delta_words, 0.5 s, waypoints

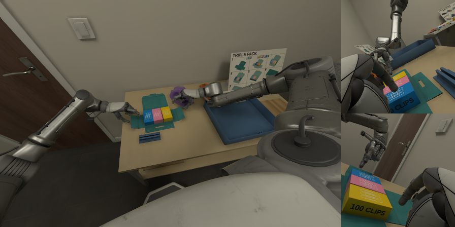R 53 537 505, -51 86 -7, -85 -49 18, 42, tips 12 11 131, 16 92 133, 7 47 80, -11 43 72. L -219 537 397, 51 86 -6, -85 49 -20, 42, tips 12 -11 131, 16 -92 132, 7 -47 80, -11 -43 71. Base. Camera 590, 0 78 63, 100 0 0

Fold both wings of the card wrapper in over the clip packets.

R left 45 up 10 near 8 cw 2 open 1t499499501m500500500r500500500 L right 46 up 11 away 11 tipaway 0 open 1t500500500m500500500r500500500 B500500500
